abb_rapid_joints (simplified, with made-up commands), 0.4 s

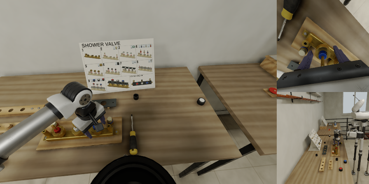R joints -100 96 84 140 82 89 89, 509 151 66, 0 0 -100, -77 64 0, 69. Torso joints 589. Base. Head -6 47. Camera 249 -8 561, 68 -7 -73, -10 -100 0
MoveAbsJ [-100.0,95.8,84.2,140.3,81.9,89.2,89.2], v10, fine, tool0;
g_MoveTo 68.7;
Set_torso [589.5];
Set_base [0.0,0.0,0.0];
Set_head [-5.7,46.9];

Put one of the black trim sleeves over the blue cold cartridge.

MoveAbsJ [-100.1,97.5,79.1,139.4,76.9,91.3,91.7], v80, fine, tool0;
Set_base [0.0,0.1,0.0];
